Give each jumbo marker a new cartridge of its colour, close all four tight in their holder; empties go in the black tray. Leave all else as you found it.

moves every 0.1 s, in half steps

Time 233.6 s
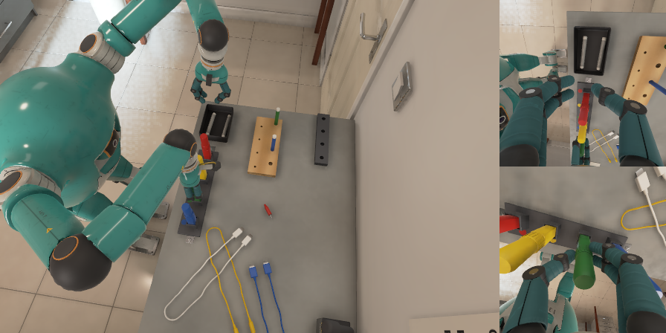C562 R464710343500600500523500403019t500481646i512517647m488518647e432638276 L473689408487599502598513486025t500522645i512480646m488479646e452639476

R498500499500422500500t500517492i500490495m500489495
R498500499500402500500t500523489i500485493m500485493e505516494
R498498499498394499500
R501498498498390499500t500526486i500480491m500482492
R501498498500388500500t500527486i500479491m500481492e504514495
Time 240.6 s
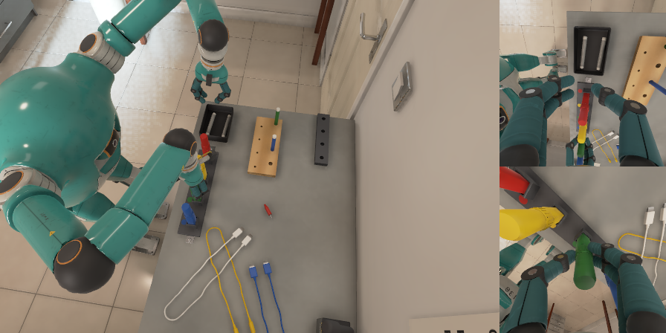C562 R463709343500600500569500428016t500483644i512515646m488517646e433640275 L473689408487599502598513486025t500522645i512480646m488479646e452639476

R498498499500390500500t500519491i500485494m500484494
R498498499500390500500t500518493i500486495e503516493
R498500499500390500500t500520491i500485494m500483493
R500500497500390500500t500522490i500483493m500481492e502512494
R501500498500388500500t500522489
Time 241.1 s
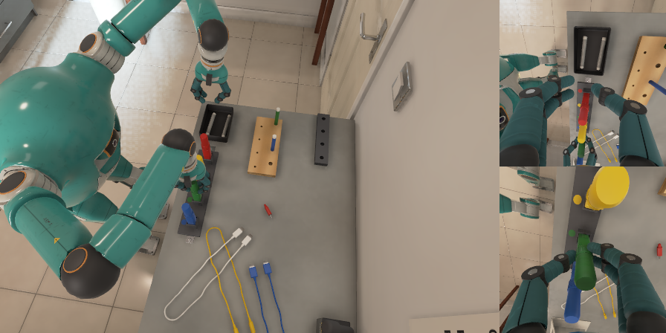C562 R463709342500600500597500523015t500483644i512514646m488517646e434644274 L473689408487599502598513486025t500522645i512480646m488479646e452639476

R501498498500388500500t500522490
R501498498500390500500t500521490i500484493e504516495
R501500498500390500500
R501500498500390500500t500520491i500485494m500482493
R501500498500390500500e503510500
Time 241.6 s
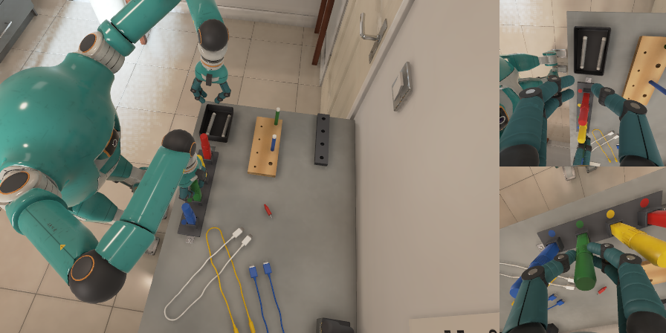C562 R463709342500600500529500596015t500483644i512514646m488517646e435649272 L473689408487599502598513486025t500522645i512480646m488479646e452639476

R501500498500390500500
R501500498500390500500
R503502500500388500500
R503502500498390499500e506512502
R503500500498390499500
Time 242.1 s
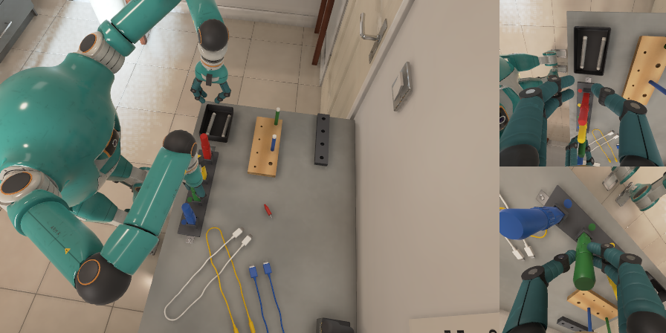C562 R464709342500600500432500573015t500483644i512514646m488517646e437653272 L473689408488599502598513486025t500522645i512480646m488479646e452639476

R502500501500390500500
R502500501500390500500e504512501
R502500501498390499500
R503500503498388499500
R502500501500388500500e504514501
